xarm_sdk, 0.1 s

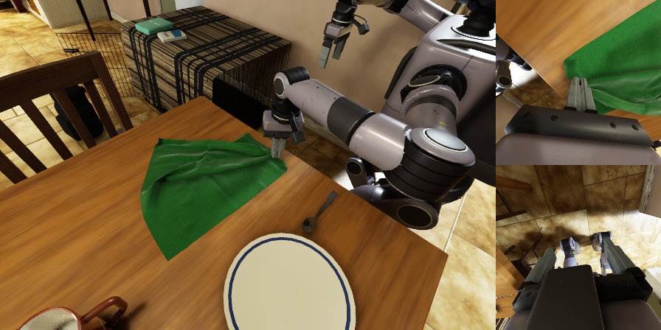R 403 18 889, 0 0 -100, 0 -100 0, 94. L 280 474 809, 1 0 -100, 71 71 1, 2. Camera 40 888 1278, 42 -51 -75, -73 -68 6
right.set_servo_cartesian([402.9, 17.8, 888.8, -180.0, 0.0, 0.0])
right.set_gripper_position(850)
left.set_servo_cartesian([280.3, 473.9, 809.4, 179.6, 0.2, 135.0])
left.set_gripper_position(18)

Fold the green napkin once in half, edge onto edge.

left.set_servo_cartesian([278.2, 474.0, 807.6, 179.5, 0.1, 134.9])
left.set_gripper_position(40)
